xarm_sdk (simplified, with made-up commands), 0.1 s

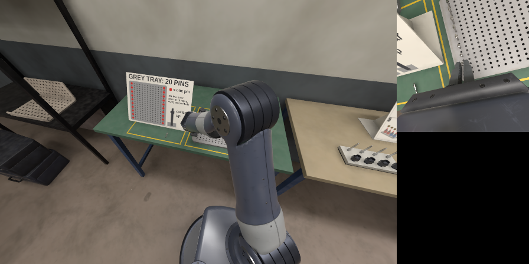R 513 303 67, 53 0 -85, 1 -100 0, 7. Base. Camera 16 174 665, 62 16 -76, 25 -97 0
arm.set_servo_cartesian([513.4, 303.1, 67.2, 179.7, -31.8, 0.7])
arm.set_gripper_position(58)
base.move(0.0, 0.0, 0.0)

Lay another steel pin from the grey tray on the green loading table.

arm.set_servo_cartesian([511.3, 305.8, 68.7, 179.7, -30.8, 0.7])
arm.set_gripper_position(41)
base.move(0.0, -0.2, 0.0)
